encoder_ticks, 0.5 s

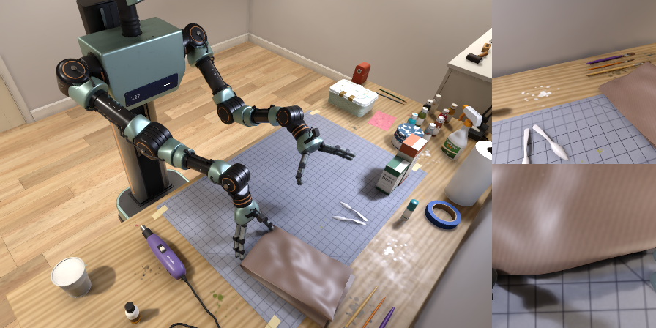R joints 56 -17 39 -16 -71 103, 754 -67 22, 43 0 -90, 1 -100 1, 126, tips 0 -75 146, 12 74 146, -12 74 147. L joints 41 1 78 17 -50 66, 812 194 199, 92 -21 -34, -27 -95 -14, 126, tips 0 101 126, 12 -102 129, -12 -102 129. Torso joints 589. Camera 1114 -515 916, -49 52 -70, 70 71 4
2689,1854,2489,1869,1239,3221,126,0,-75,146,12,74,146,-12,74,147,2516,2057,2933,2240,1476,2802,126,0,101,126,12,-102,129,-12,-102,129,589

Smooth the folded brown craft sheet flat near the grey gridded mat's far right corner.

2684,1848,2486,1846,1249,3220,126,0,-75,146,12,74,147,-12,74,147,2517,2057,2933,2240,1476,2802,126,0,102,125,12,-103,128,-12,-102,128,589
